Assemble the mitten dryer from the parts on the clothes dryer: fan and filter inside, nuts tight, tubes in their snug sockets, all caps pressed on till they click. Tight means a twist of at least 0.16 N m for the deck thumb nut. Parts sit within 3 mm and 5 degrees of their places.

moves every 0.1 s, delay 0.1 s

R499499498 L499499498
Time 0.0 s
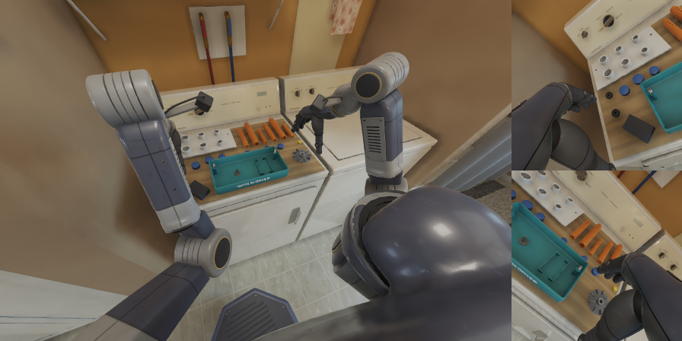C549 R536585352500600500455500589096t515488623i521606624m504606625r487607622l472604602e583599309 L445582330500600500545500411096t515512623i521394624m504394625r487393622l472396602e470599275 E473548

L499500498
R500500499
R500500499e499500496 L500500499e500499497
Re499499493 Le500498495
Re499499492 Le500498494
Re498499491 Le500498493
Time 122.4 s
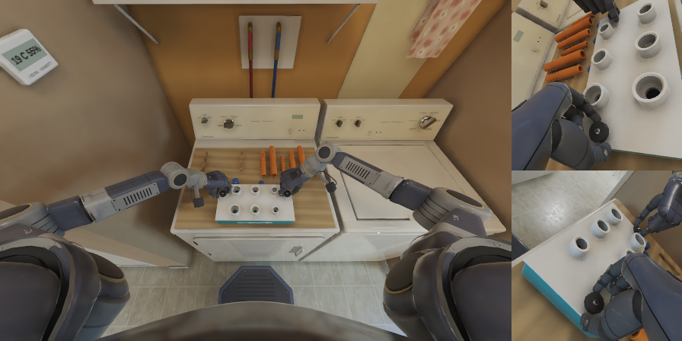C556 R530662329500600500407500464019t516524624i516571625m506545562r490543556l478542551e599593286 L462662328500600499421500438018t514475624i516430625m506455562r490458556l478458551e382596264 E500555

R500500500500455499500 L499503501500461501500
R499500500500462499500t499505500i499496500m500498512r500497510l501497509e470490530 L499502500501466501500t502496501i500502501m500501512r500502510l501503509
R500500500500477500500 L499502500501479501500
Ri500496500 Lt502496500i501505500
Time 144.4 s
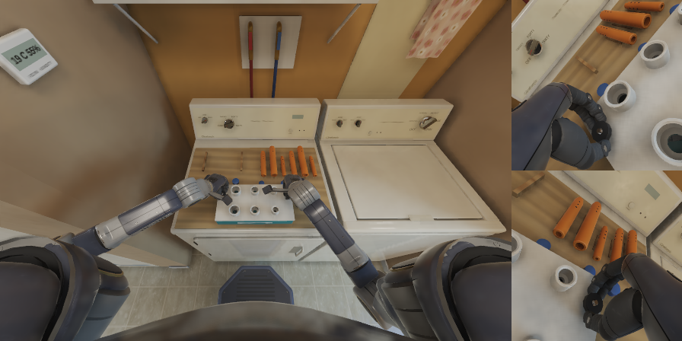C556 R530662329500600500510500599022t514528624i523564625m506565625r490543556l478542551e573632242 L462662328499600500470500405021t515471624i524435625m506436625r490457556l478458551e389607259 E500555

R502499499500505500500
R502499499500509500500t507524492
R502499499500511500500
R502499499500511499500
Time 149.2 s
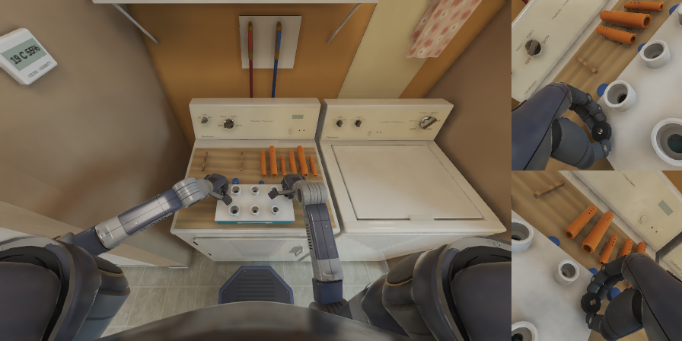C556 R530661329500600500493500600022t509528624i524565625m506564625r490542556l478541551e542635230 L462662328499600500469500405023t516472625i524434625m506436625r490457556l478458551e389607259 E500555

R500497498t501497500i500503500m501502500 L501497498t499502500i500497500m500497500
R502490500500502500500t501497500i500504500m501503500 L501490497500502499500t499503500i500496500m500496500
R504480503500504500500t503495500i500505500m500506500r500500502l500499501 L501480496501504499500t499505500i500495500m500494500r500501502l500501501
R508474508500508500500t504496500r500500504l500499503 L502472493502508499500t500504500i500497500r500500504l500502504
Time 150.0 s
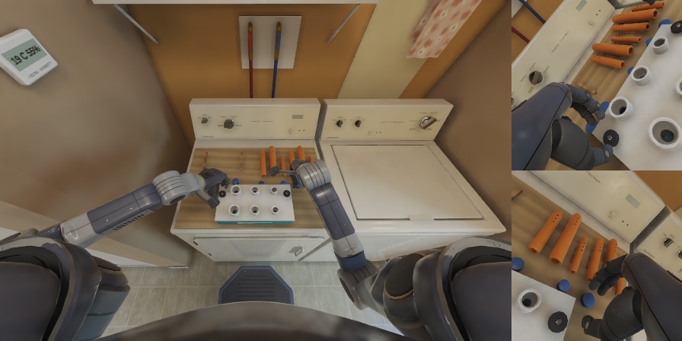C556 R537644339501600500521500598035t514522624i523572625m506572625r490540564l479539556e568632256 L464643322506600505444508417035t515478625i524428626m506428626r490460563l479461558e378592257 E500555

R521472531500528501500t501500500 L505458479506527493500r500500502
R521480530501527501500l500500502 L505462479505526494500r500500502l500500501e484434498
R520490528501525500500 L504466482505523494500r500500501e493461491
R520496528500525500500 L505469484505521494500e496496482
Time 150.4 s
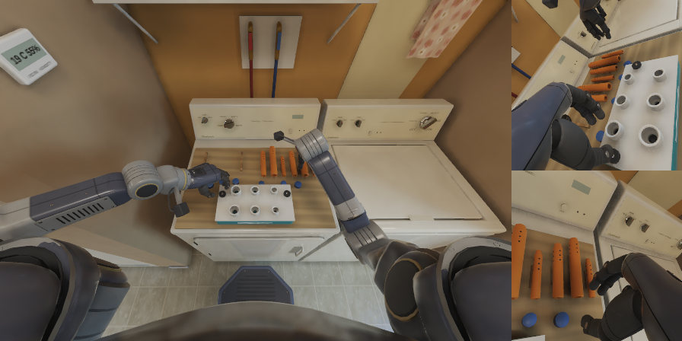C556 R546635352500600500558500581035t515522624i523572625m506572625r490540566l478539559e572623276 L466627314518598509419520445035t515478625i524428626m507428626r490460566l479461560e371567254 E500555

R523498532500529500500 L505476485505520495500e500521482
R527499537500533499500 L504484487504517496500e502527487
R524499535501530499500 L502492492502510497500e502517493
R519500527501524500500 L501497497500504499500
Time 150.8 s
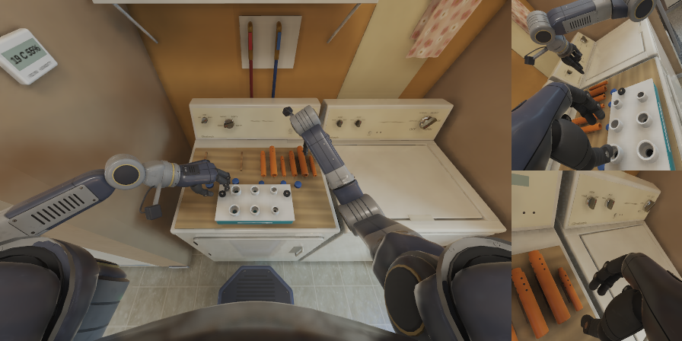C556 R556635368500600500588500547035t515522624i523572625m506572625r490540566l478539559e568613291 L468619309526596510410528467035t515478625i524428626m507428626r490460566l479461560e371575248 E500555

R512500515501514500500
R506499505500506500500
hold
hold
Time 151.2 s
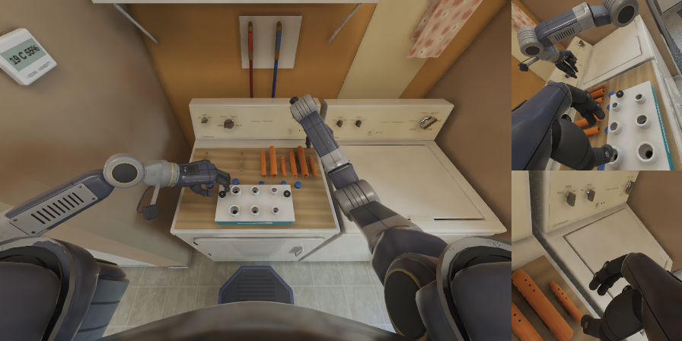C556 R559635372500600500594501534035t515522624i523572625m506572625r490540566l478539559e565609295 L468619309526596509410527467035t515478625i524428626m507428626r490460566l479461560e371575248 E500555

hold
hold
hold
L501500499
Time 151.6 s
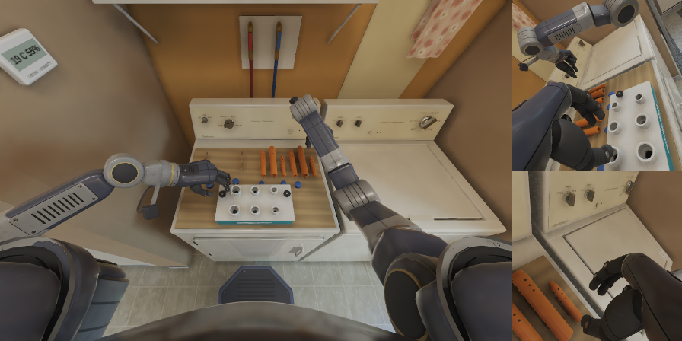C556 R559635372500600500594500534035t515522624i523572625m506572625r490540566l478539559e565609295 L468619309526596509410527467035t515478625i524428626m507428626r490460566l479461560e371575248 E500555

hold
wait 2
L501500499 B500502504
B500510518
B500520535
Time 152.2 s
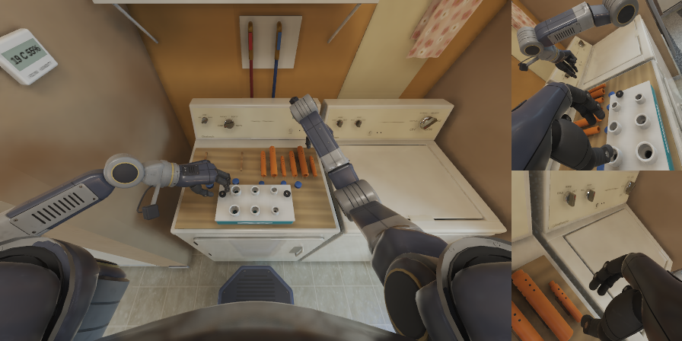C556 R559635372499600500594501534035t515522624i523572625m506572625r490540566l478539559e563609296 L468619309525596509409527467035t515478625i524428626m507428626r490460566l479461560e369575247 E500555

B500527547
L492500498 B500528548
B500522539
B500512521
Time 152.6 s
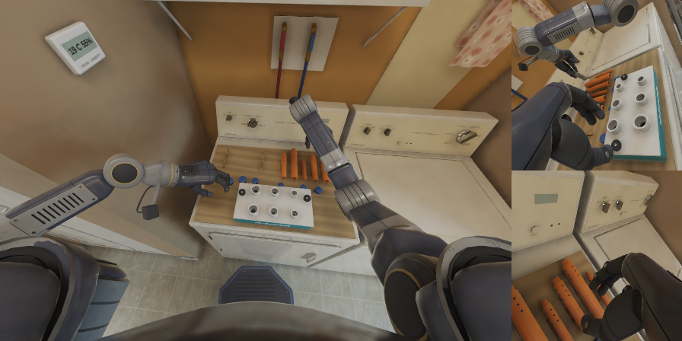C556 R559635372500600500594500535035t515522624i523572625m506572625r490540566l478539559e565609296 L468619309526596509410528467035t515478625i524428626m507428626r490460566l479461560e371575246 E500555

hold
hold
hold
hold
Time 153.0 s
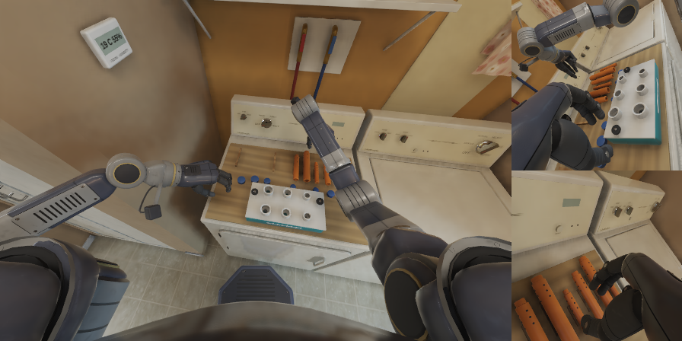C556 R560635372499600500594501534035t515522624i523572625m506572625r490540566l478539559e565609295 L469619309525596509409527468035t515478625i524428626m507428626r490460566l479461560e371574249 E500555

hold
hold
hold
hold
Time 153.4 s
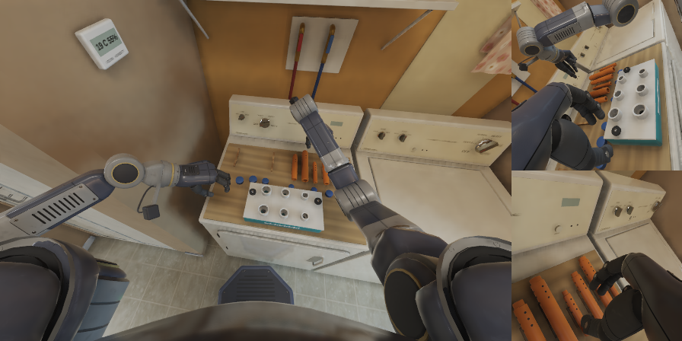C556 R559635372500600500594500534035t515522624i523572625m506572625r490540566l478539559e566609295 L468619309526596509410528467035t515478625i524428626m507428626r490460566l479461560e372575248 E500555

hold
R503500499
R500503499e499502501 L500503499e500504501
R499509499e499510501 L499510499e500511501
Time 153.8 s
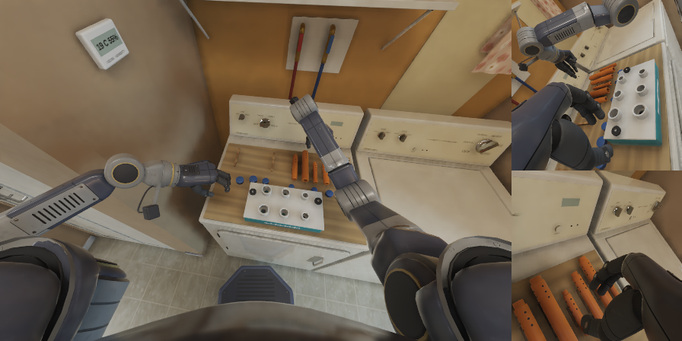C556 R559635372500600500594500534035t515522624i523572625m506572625r490540566l478539559e565609295 L468619309526596509409527467035t515478625i524428626m507428626r490460566l479461560e371575248 E500555

R499518498e499518501 L499518499e500519501
R500523499e500521500 L500523499e501523501
R501525499e499521499 L501525499e501524501
R502522499e499520500 L502522499e501522501
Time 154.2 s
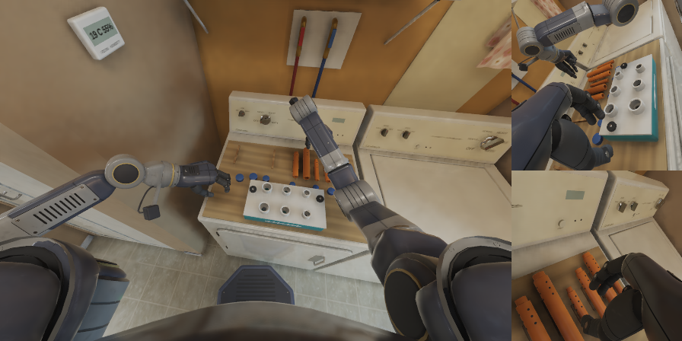C556 R559636372500600500594500534035t515522624i523572625m506572625r490540566l478539559e565611295 L468620309526596509410527467035t515478625i524428626m507428626r490460566l479461560e372577248 E500555

R501517498e500519501 L501517498e500519502
R500510498e500514503 L501510498e499513502
hold
L500499499
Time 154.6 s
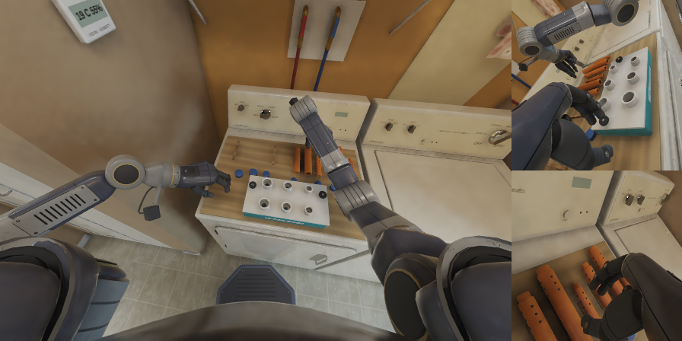C556 R559635372500600500594500534035t515522624i523572625m506572625r490540566l478539559e565609295 L468619309526596509410527467035t515478625i524428626m507428626r490460566l479461560e371575248 E500555

R501499499
hold
hold
R501500499500505500500t500499500i500501500m500501500
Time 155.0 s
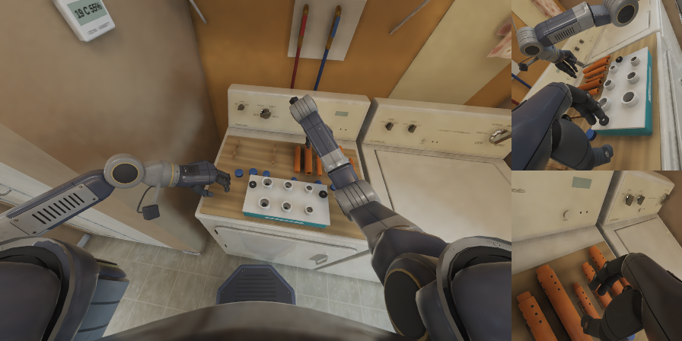C556 R559635372500600500594500534035t515522624i523572625m506572625r490540566l478539559e565609295 L468619309526596509410527467035t515478625i524428626m507428626r490460566l479461560e371575248 E500555

R501501499500512500500
R501508500500521500500
R501517500500528500500
R500523499500527499500
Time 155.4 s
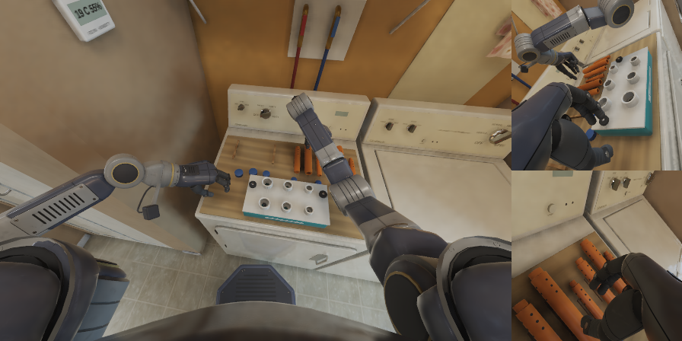C556 R559639372500600500600501505037t515521624i523572625m506573625r490540566l478539559e559606299 L468619309526596509410527467035t515478625i524428626m507428626r490460566l479461560e371575248 E500555

R500524499500522499500
R501516499501513500500
R501506498501505500500
hold
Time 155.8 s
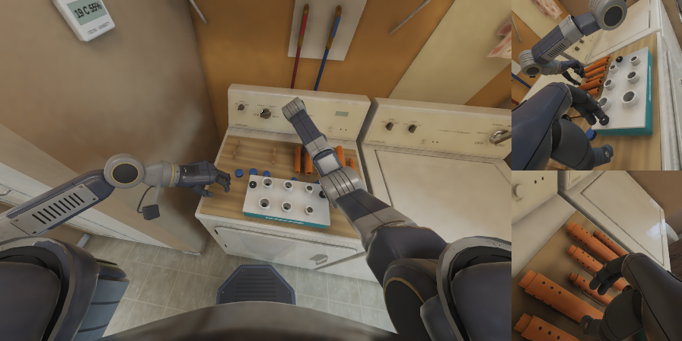C556 R559646372500600500599500483037t515521624i523572625m506573625r490540566l478539559e554603302 L468619309526596509410527467035t515478625i524428626m507428626r490460566l479461560e371575248 E500555

hold
R501499499
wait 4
R500500499
hold
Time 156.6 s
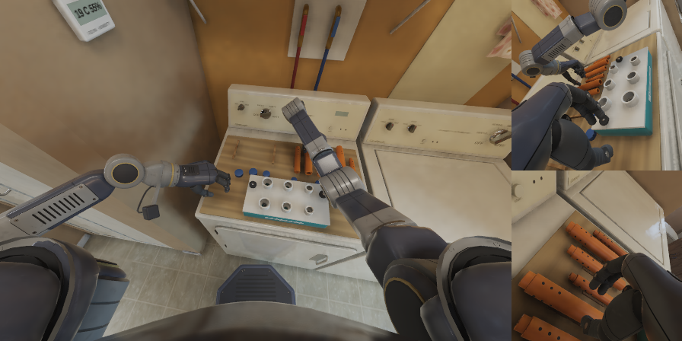C556 R559646372501600500599500483037t515521624i523572625m506573625r490540566l478539559e554603302 L468619309526596509410527467035t515478625i524428626m507428626r490460566l479461560e371575248 E500555

hold
hold
R501501498500500501500
R501505498
R501512498
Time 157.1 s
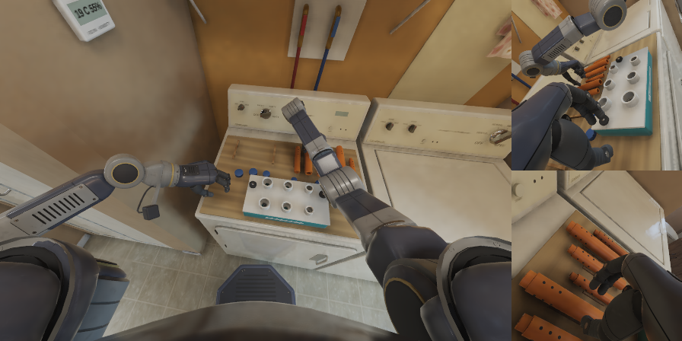C556 R559647372500600500599500483037t515521624i523572625m506573625r490540566l478539559e554603302 L468619309526596509410527467035t515478625i524428626m507428626r490460566l479461560e371575248 E500555

R501518498
R501520499
R501518499
R501511499
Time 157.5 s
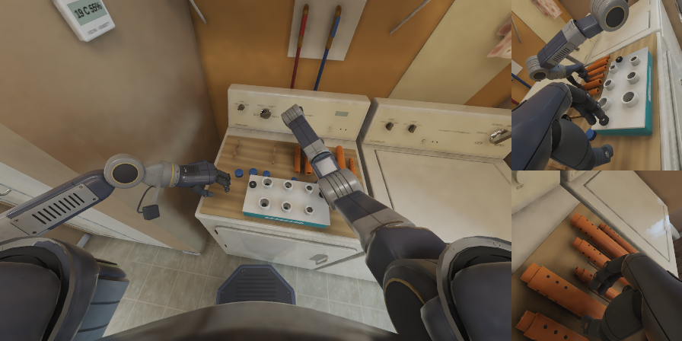C556 R559655372500600500599500483037t515521624i523572625m506573625r490540566l478539559e553605301 L468619309526596509410527467035t515478625i524428626m507428626r490460566l479461560e371575248 E500555

R500505498t500503500i500497500m500496500
R500501498t500504500i500496500m500495500
R501500499m500495500
R501500499t500503500i500496500m500495500
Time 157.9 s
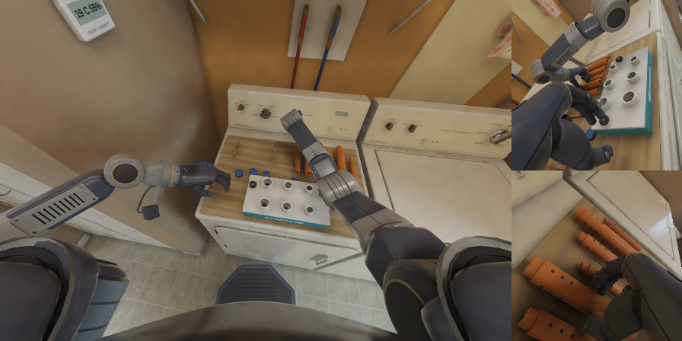C556 R559657372500600500599500483030t515524624i523569625m506569625r490540566l478539559e553605301 L468619309526596509410527467035t515478625i524428626m507428626r490460566l479461560e371575248 E500555

Rt500498500i500496500m499500500
Ri500499500m500501500
R501499499t501509498i500498499m500496498
R501495499t502519496i499494498m500491497r500500497l501500498
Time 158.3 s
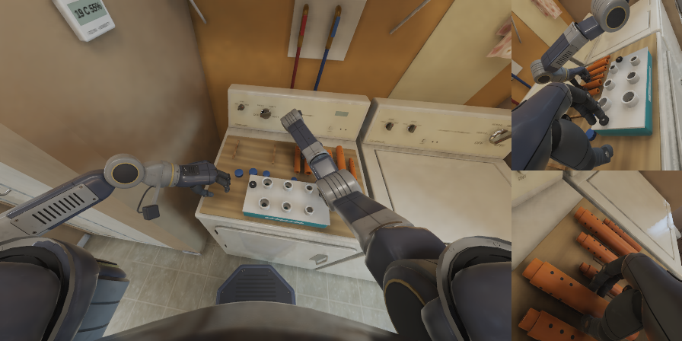C556 R559657372500600500599500483030t515522624i524567625m506568625r490540566l478539559e553605301 L468619309526596509410527467035t515478625i524428626m507428626r490460566l479461560e371575248 E500555

R500488498500500501500t502524493i499489497m499488496
R497475493503496504500r500500497l501501497
R493464488505492507500i499488497m500488496r500500497
R490461482508489510500l500500498e520518482
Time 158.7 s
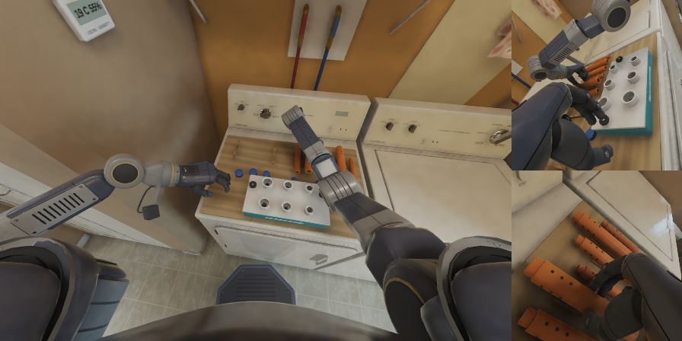C556 R558650371496600503599505488025t515527624i524567625m506566625r491540562l479540556e557609297 L468619309526596509410527467035t515478625i524428626m507428626r490460566l479461560e372575248 E500555

R488462479509486513500r499500497l500500498
R486462477510484515500l500500498
R483458474512481518500r500501497l500501498
R480455470514478521500
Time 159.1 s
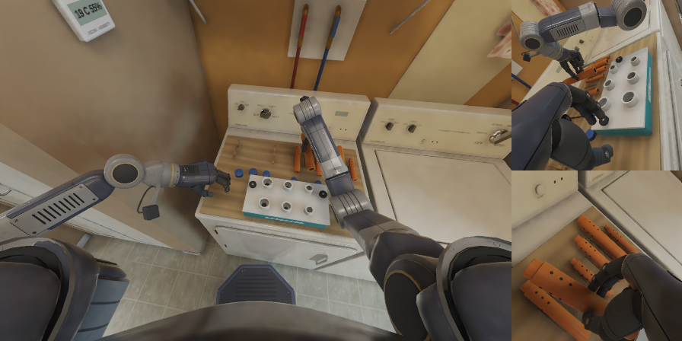C556 R550632362474595514596525512025t515526624i524566625m507566625r490540559l479540554e563617288 L468619309526596509410527467035t515478625i524428626m507428626r490460566l479461560e371575248 E500555

R478463469516476522500r500501498l500501498
R477474468516476522500
R477487469516476523500
R477497470516475523500r500501499l500501499
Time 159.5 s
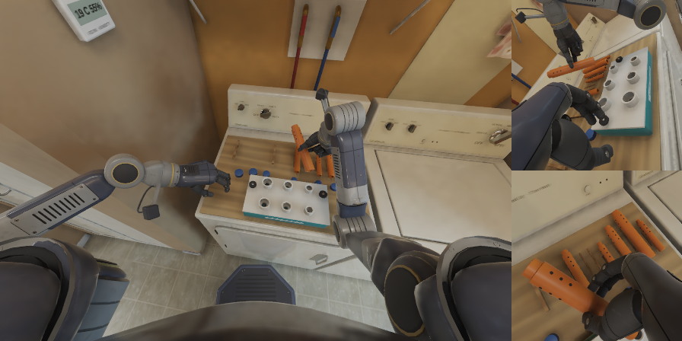C556 R539618349439577519573545551025t515526624i524566625m507566625r490541557l478541552e563627273 L468619309526596509410527467035t515478625i524428626m507428626r490460566l479461560e371575248 E500555

R477502470516475523500
R477503470516476523500
R476502470516476523500
R475502471516476523500
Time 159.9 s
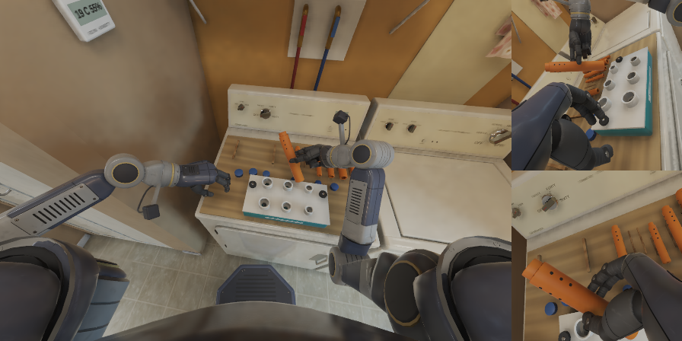C556 R528618336412548506531547583025t515526624i524566625m507566625r490542556l478542551e556635251 L468619309526596509410527467035t515478625i524428626m507428626r490460566l479461560e371575248 E500555

R475503472516476523500
R475503472516476523500
R475503472516476522500
R475504472516477522500
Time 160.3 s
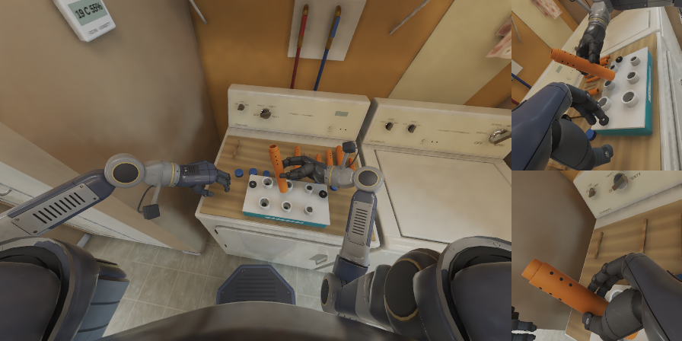C556 R516618323404517479484527595025t515526624i524566625m507566625r490542556l478542551e550636239 L468619309526596509410527467035t515478625i524428626m507428626r490460566l479461560e371575249 E500555

R478508476514481519500
R483511481511485515500
R490509488506491509500
R497504495502496503500
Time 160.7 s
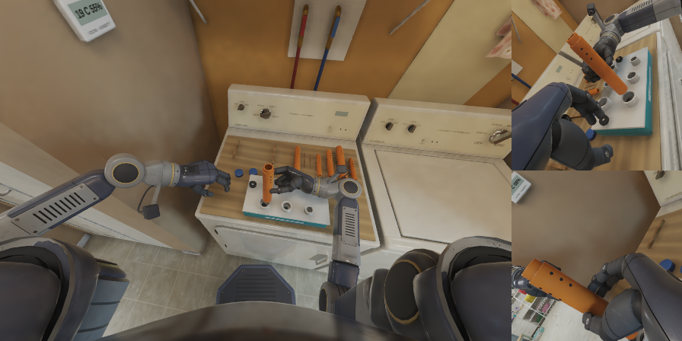C556 R507621312410499456455502590025t515526624i524566625m507566625r490542556l478542551e549636237 L468619309526596509410527467035t515478625i524428626m507428626r490460566l479461560e371575249 E500555

hold
hold
hold
hold
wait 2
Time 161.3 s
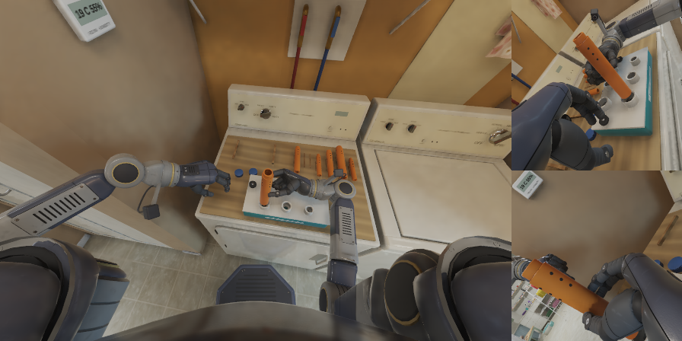C556 R507621312411498454454501589025t515526624i524566625m507566625r490542556l478542551e550636237 L468619309526596509410527467035t515478625i524428626m507428626r490460566l479461560e371575248 E500555

hold
R500501499
R500503500
R500504500t503522493m499488495r499501500
R501504499
R501505499
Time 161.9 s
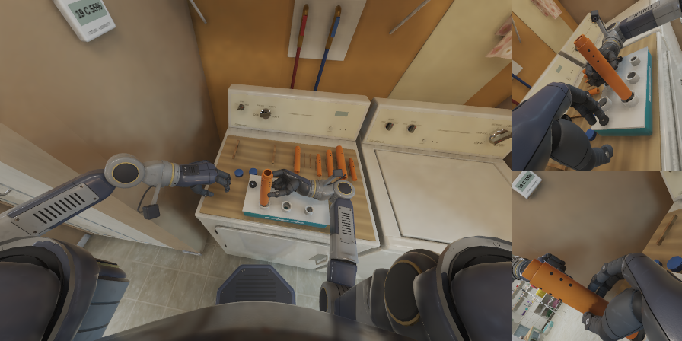C556 R507623312411498454454501589025t515526624i524566625m507566625r490543556l478542551e550636237 L468619309526596509410527467035t515478625i524428626m507428626r490460566l479461560e371575248 E500555

R501506499
R501505499
R501505499
R501505499
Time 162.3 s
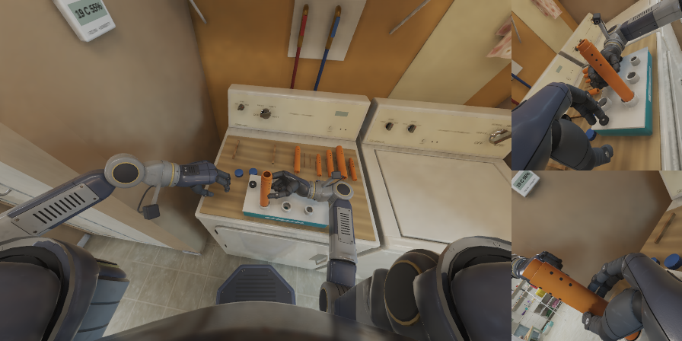C556 R507625312411498454454501589025t515526624i524566625m507566625r490543556l478542551e550636237 L468619309526596509410527467035t515478625i524428626m507428626r490460566l479461560e371575248 E500555

R500505498
R500505498
R501505499
R501505499
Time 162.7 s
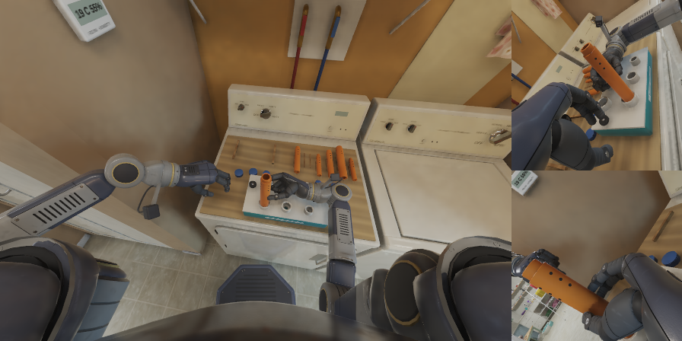C556 R507628312411498454454501589025t515526624i524566625m507566625r490543556l478542551e549636237 L468619309526596509410527467035t515478625i524428626m507428626r490460566l479461560e371575248 E500555

R501505499
R501504499
hold
R500500499
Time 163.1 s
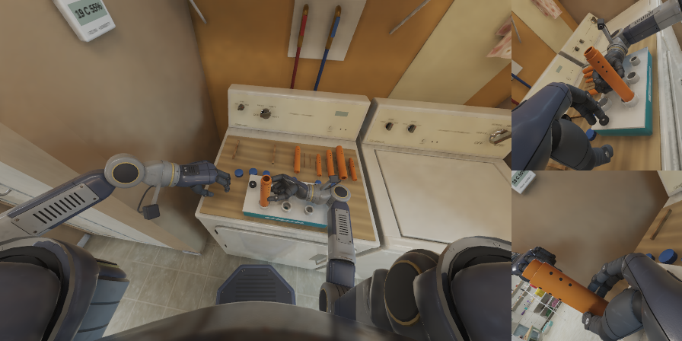C556 R507630312411498454454501589025t515526624i524566625m507566625r490543556l478542551e549636237 L468619309526596509410527467035t515478625i524428626m507428626r490460566l479461560e371575248 E500555

R500500499
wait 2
R501499499t501511498i499495499m500494498
Rt499500500i500499500m500499500
R502499499t500499500i500501500m500501500
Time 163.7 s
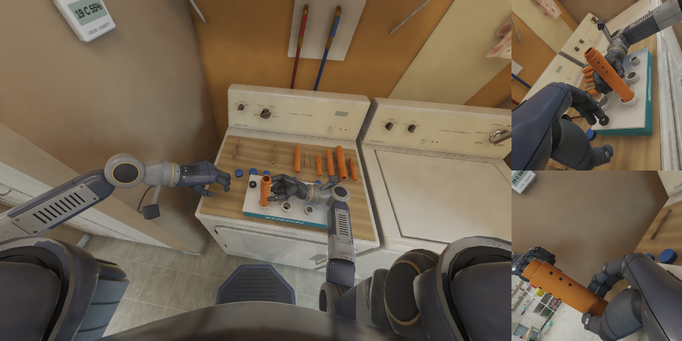C556 R507630312411498454454501589027t515525624i524566625m507566625r490543556l478542551e549636237 L468619309526596509410527467035t515478625i524428626m507428626r490460566l479461560e371575249 E500555

R504499500t500498500i500503500m500503500
R511498504t501497500i500504500m500504500
R518496509500501499500t500496500i500505500m500506500r500499502l500499501
R523488511498504496500t500497500i500504500r500500504l501498505
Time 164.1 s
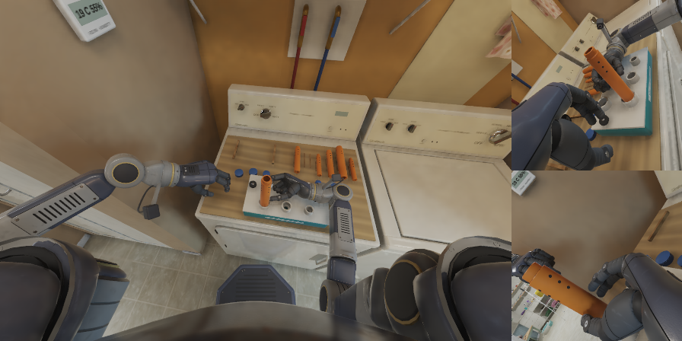C556 R511629315411499454454501589034t515521624i524571625m507571625r490543557l478542551e551636240 L468619309526596509410527467035t515478625i524428626m507428626r490460566l479461560e372575249 E500555

R527481513495507493500i500503500r500499504l500499503
R533481515491513488500r501497504l501499505
R537487517487519483500m500499500r500498504l500500503
R540492520485523479500t500501500r500499505l500500502
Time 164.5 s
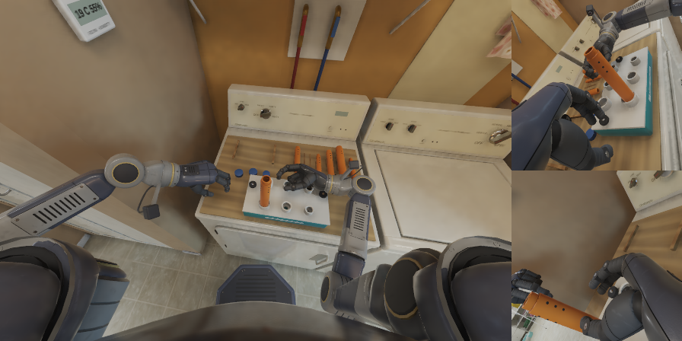C556 R525623322405511472474520595039t515520624i524574625m507574625r490540562l478540557e552636243 L468619309526596509410527467035t515478625i524428626m507428626r490460566l479461560e371575248 E500555

R541495521485524478500l500500502
R541497522484524478500
R540497522484523478500e521496523
R540496522484523478500l501499501
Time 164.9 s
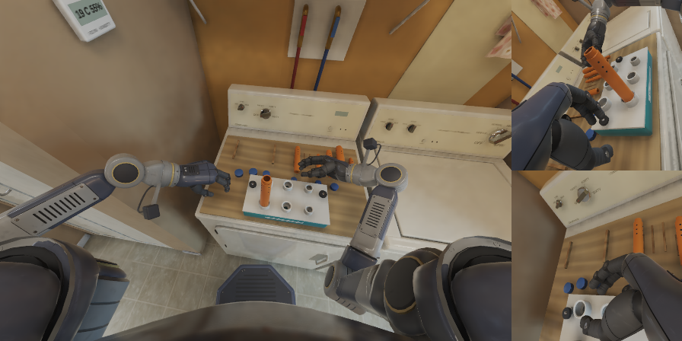C556 R543622333408540500519544588037t515521624i524574625m507573625r490540566l478540559e558635251 L468619309526596509410527467035t515478625i524428626m507428626r490460566l479461560e371575249 E500555

R540496523484524478500
R538497523484524477500
R537497523484524477500
R537497524484524477500
